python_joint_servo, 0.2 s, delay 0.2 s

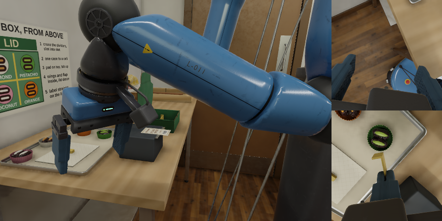R joints 0 3 112 -6 -111 52, 458 -235 920, 7 -9 -99, -81 -59 0, 1. L joints -4 -7 123 15 -101 -41, 425 135 933, 22 -27 -94, -76 -64 0, 94. Torso joints 737. Base. Camera 324 482 1100, -7 -97 -24, -100 7 3
right.servo_j([-0.006, 0.060, 1.947, -0.102, -1.935, 0.907])
right.gripper.move(0.001)
left.servo_j([-0.073, -0.119, 2.146, 0.256, -1.767, -0.714])
left.gripper.move(0.094)
torso.move(0.737)
base.move(0.000, 0.000, 0.000)

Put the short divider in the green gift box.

right.servo_j([0.005, -0.078, 2.104, -0.070, -1.944, 0.666])
right.gripper.move(0.000)
